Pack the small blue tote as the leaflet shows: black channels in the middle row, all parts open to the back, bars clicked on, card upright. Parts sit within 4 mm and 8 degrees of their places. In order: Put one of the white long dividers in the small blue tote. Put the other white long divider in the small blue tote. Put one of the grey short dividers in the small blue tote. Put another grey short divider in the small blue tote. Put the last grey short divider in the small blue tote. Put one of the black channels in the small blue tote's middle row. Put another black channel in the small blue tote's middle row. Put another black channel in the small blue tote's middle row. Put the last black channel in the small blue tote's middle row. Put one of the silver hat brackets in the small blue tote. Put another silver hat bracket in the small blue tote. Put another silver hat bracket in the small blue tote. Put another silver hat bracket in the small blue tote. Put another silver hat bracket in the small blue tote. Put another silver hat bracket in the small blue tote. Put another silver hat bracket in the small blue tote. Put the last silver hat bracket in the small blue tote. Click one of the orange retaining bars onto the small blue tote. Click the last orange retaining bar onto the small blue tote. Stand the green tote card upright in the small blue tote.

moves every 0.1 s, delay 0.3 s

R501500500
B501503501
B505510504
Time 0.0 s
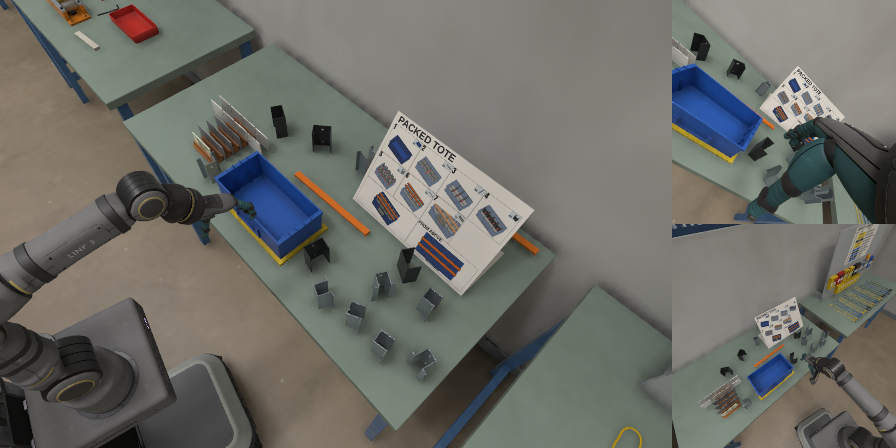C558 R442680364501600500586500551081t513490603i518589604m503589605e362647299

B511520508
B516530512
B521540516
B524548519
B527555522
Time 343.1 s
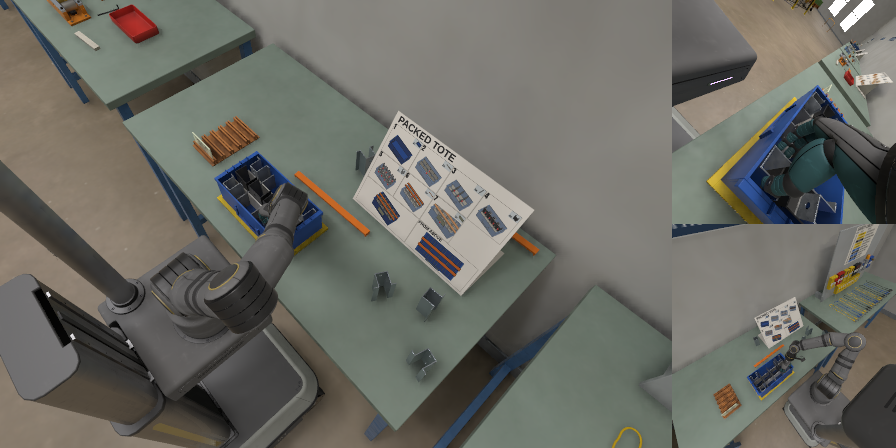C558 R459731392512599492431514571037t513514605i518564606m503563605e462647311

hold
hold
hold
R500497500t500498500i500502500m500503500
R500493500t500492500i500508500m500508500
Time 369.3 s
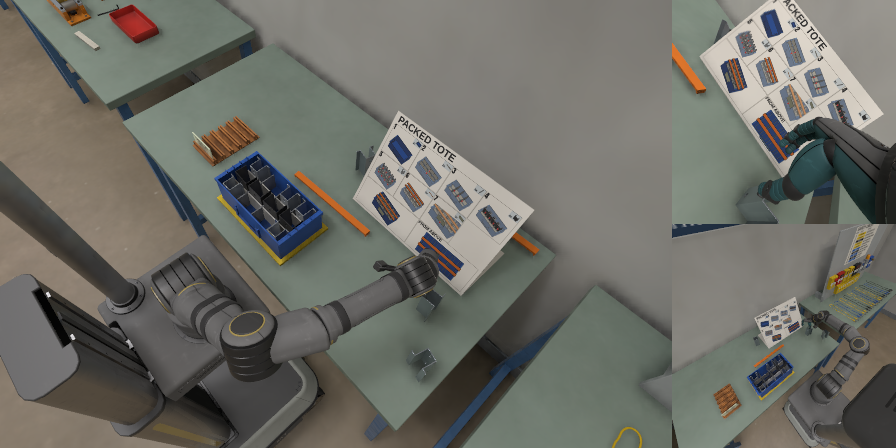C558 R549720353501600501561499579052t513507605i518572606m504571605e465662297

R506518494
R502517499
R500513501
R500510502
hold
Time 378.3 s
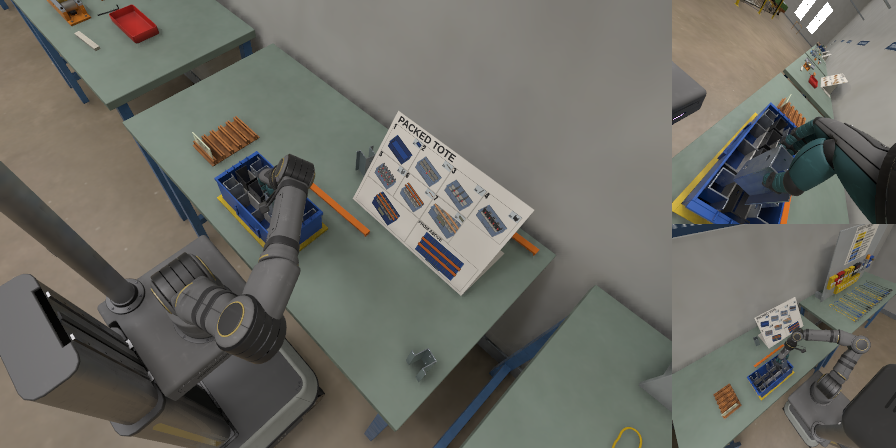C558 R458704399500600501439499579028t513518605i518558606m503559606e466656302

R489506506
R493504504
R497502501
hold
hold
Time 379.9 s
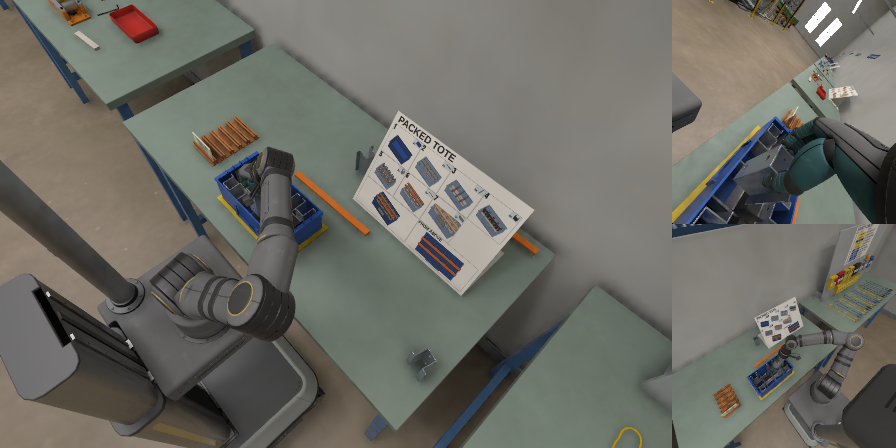C558 R448707405500600502433499574028t513518605i518558606m503559606e468654309

R499509497
R500510498
R500512499
R499512500
R499511500
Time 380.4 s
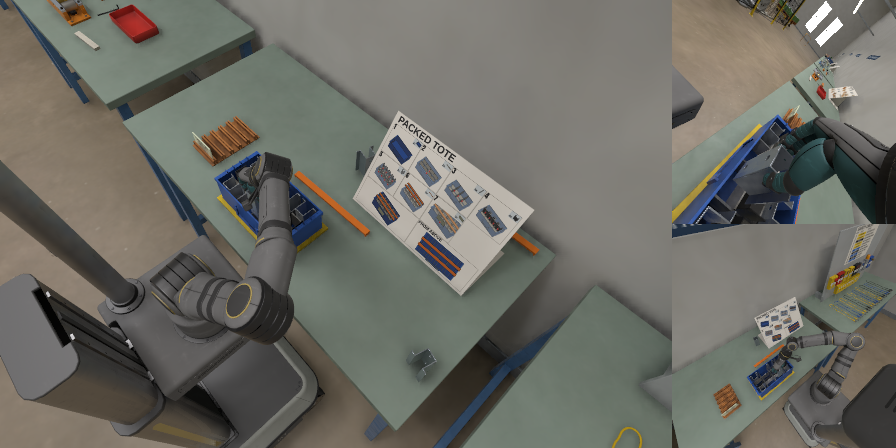C558 R447710404501600503433499575028t513518605i518558606m503559606e468654308

R500510500
R500509500
R500508500
R500506500
R501504500
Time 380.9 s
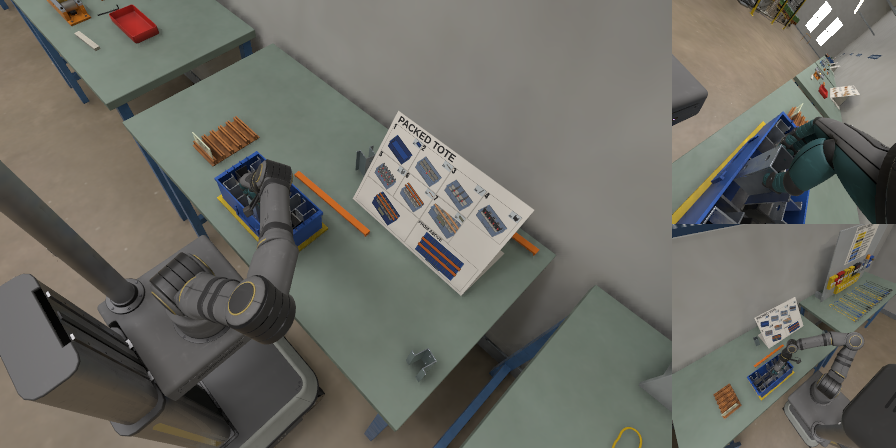C558 R447716404501600503433499574028t513518605i518558606m503559606e468654308

hold
hold
hold
hold
R500501500
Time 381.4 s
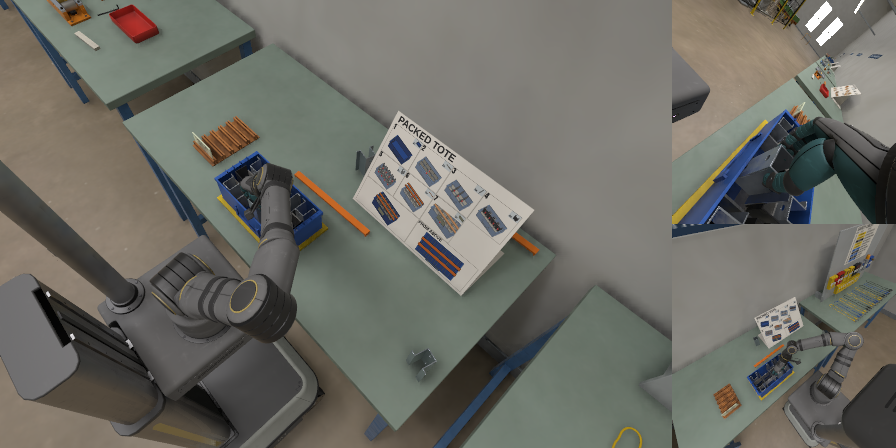C558 R447718404501600503433499574028t513518605i518558606m503559606e469655309

R500504500
R500506500
R501506500
R501505500
R501505500
R500505501
R500506501
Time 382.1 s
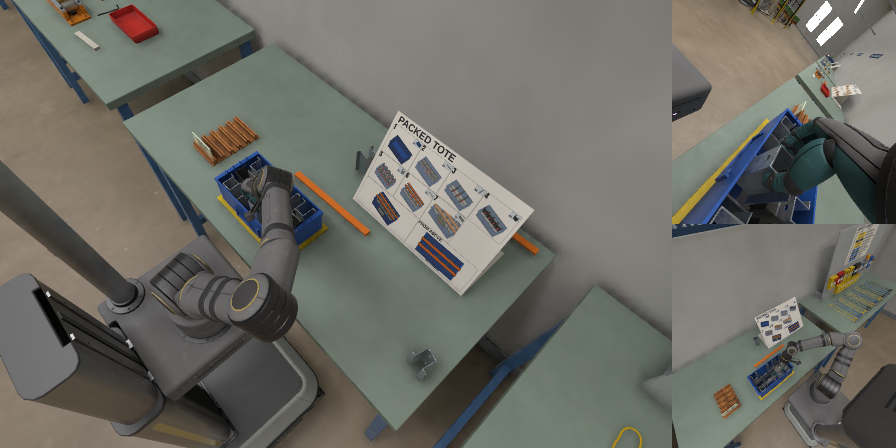C558 R447720404501600503433499574028t513518605i518558606m503559606e469655309

R500506501
R501506500
R500505499e502504499
R500505499
R500505500
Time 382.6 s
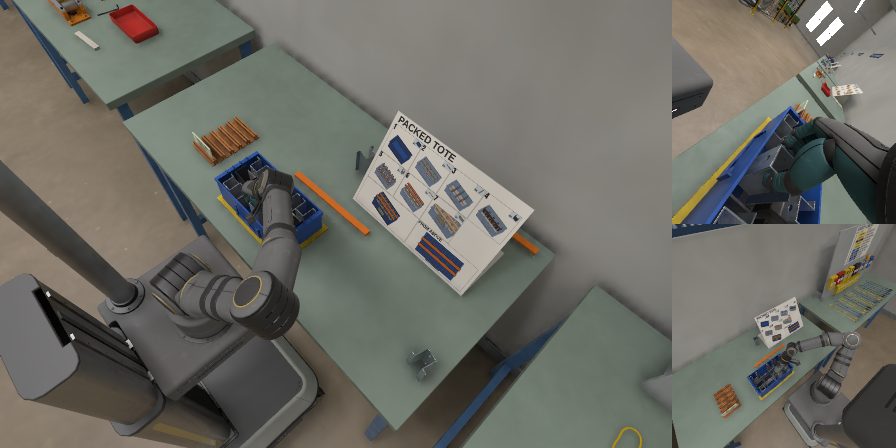C558 R447723404501600503433499574028t513518605i518558606m503559606e470655310

R501506500
R500506500
R500505500
R500505500
R500505500
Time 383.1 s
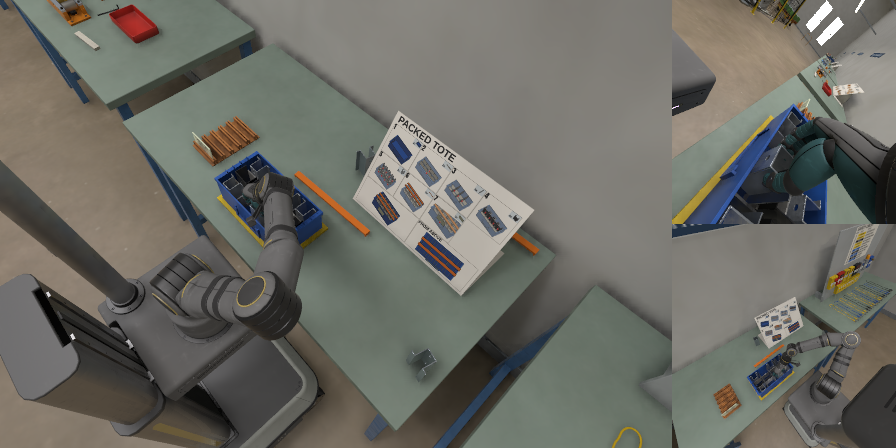C558 R447726404501600503433499574028t513518605i518558606m503559606e471656311

R501505500
R501505500
R501505500
R500505500
R500505500
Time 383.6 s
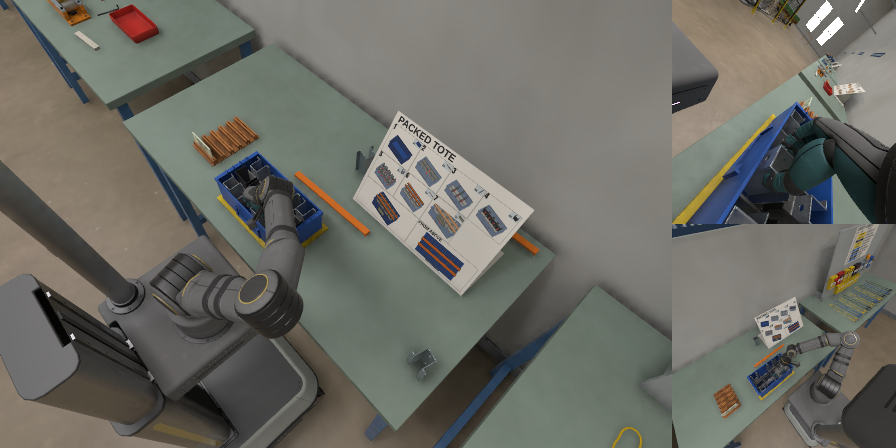C558 R447729404501600503433499574028t513518605i518558606m503559606e471656311

R500506500
R501506500
R501505499
R501505499
R501505499
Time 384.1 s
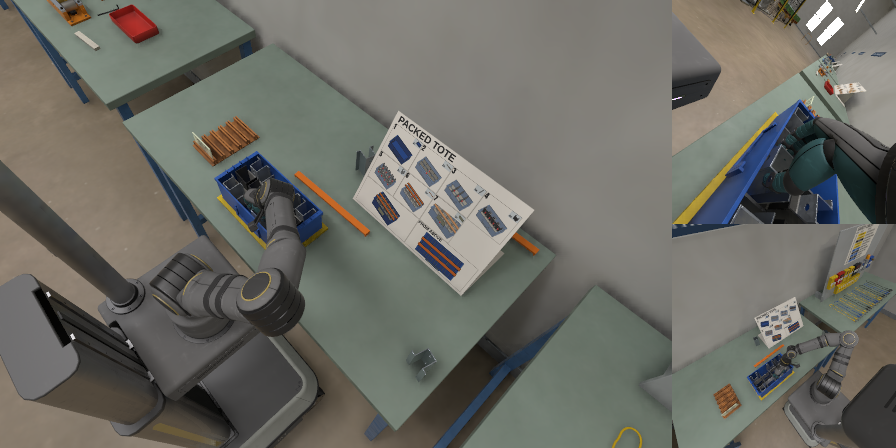C558 R447731404501600503433499574028t513518605i518558606m503559606e472657312

R501506500
R501505501
R500506501
R500506500
R500499500
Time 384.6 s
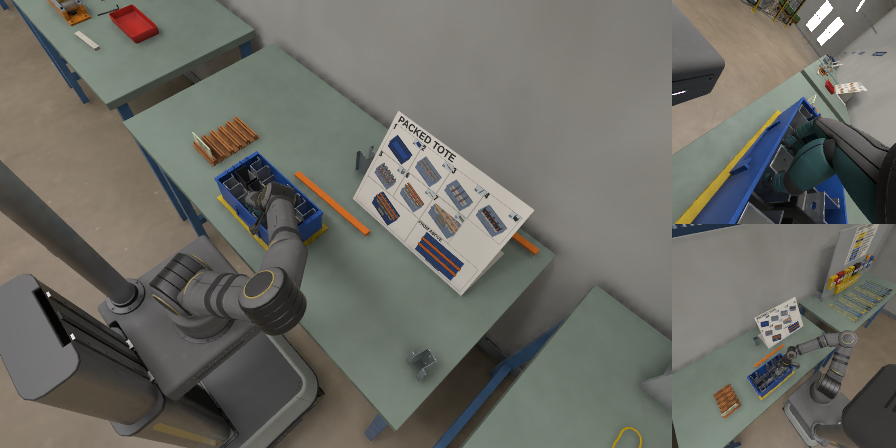C558 R447734404501600503433499574028t513518605i518558606m503559606e473657313

hold
R501499500
hold
hold
hold
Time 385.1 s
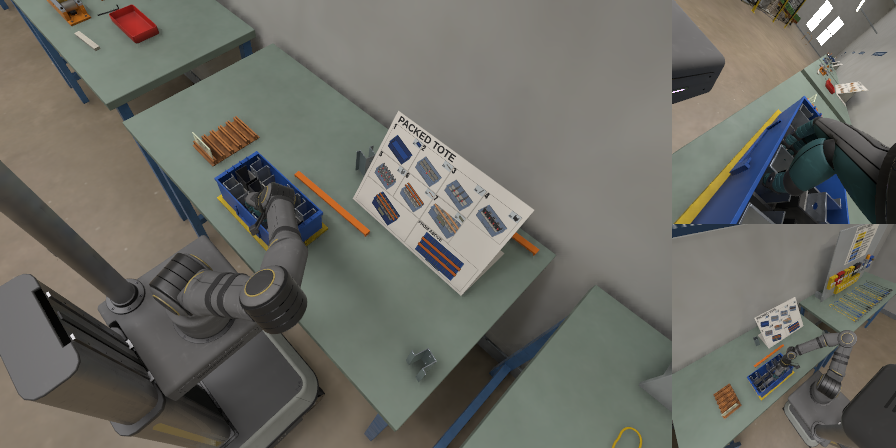C558 R447735404502600503433499574028t513518605i518558606m503559606e473657314

Rt502519495i499488497m501493498
Rt501509498i499495499m500497499
Rt500499500i500501500m499500500
Rt500499500m500501500
R500500500t500498500i501502500m500502500
Rt500498500i500502500m500502500
Rt500497500i500504500m500504500
Rt500496500i500506500m500505500
Rt500498500i500504500
hold
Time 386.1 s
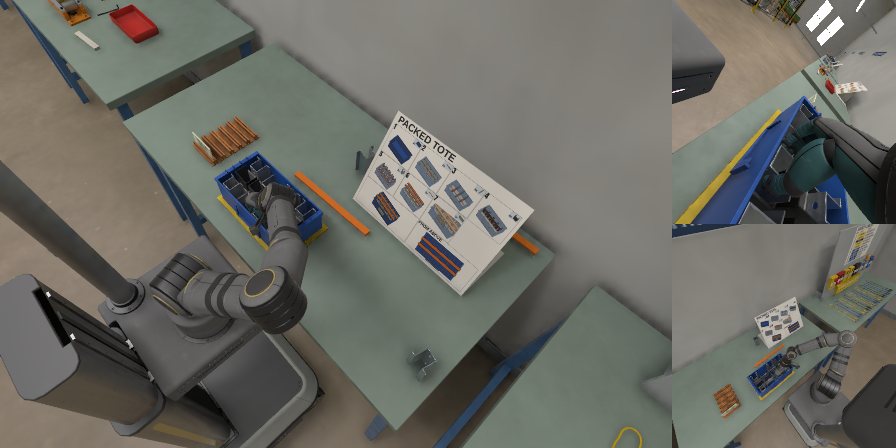C558 R447735404502600503433499574034t513515605i518561606m503561606e473657314

hold
hold
R500498500
R500497500
R500494500
R501492501
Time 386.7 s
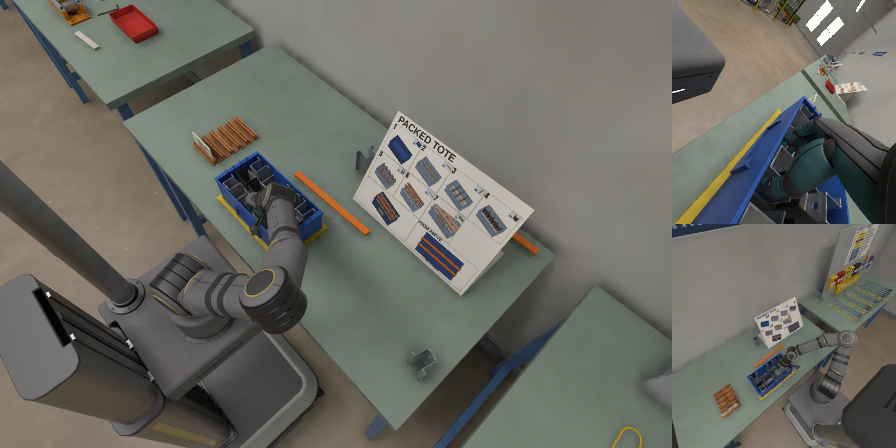C558 R447735404502600503433499574041t513512605i518566606m503566606e473657314

R501489501
R501487500
R502486500
R502487500
R502491500
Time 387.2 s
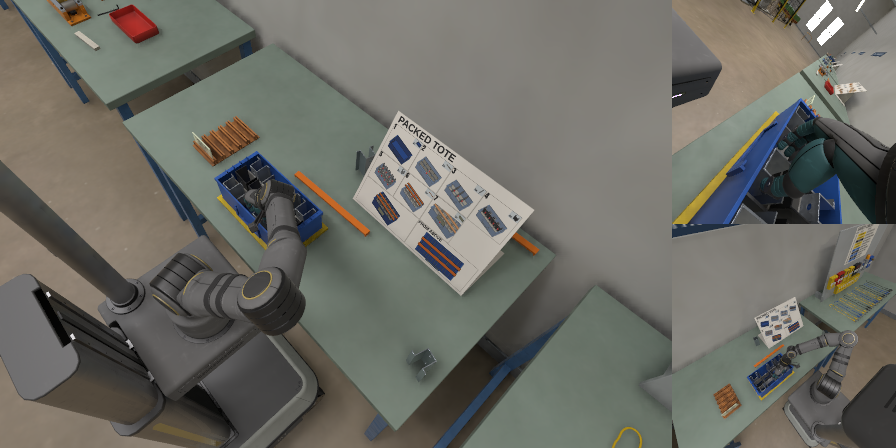C558 R447731404502600503433499574041t513512605i518566606m503566606e472657313

R501495500
hold
hold
hold
R500497500t500496500i500505500m500504500
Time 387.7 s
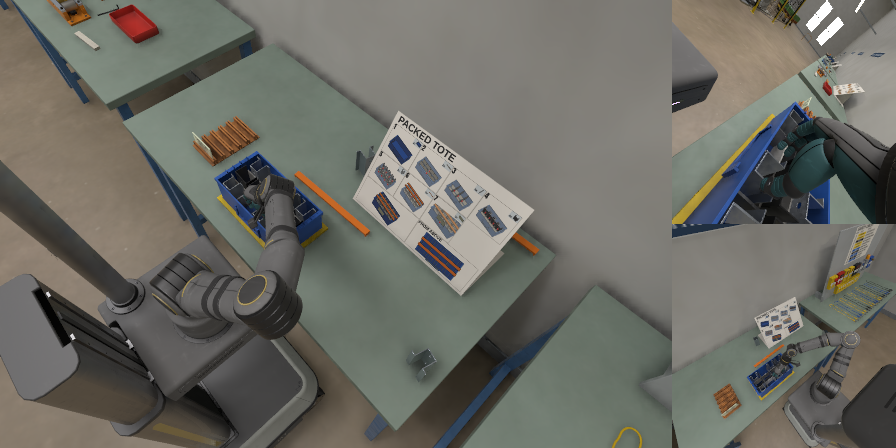C558 R447727404502600503433499574041t513512605i518566606m503566606e471656311

R500494500t500495500i500506500m500506500
R501489499m500505499
R504488497500501500500
R510490490
R518495482499502500500
R526497475498502499500
R531498472498502499500
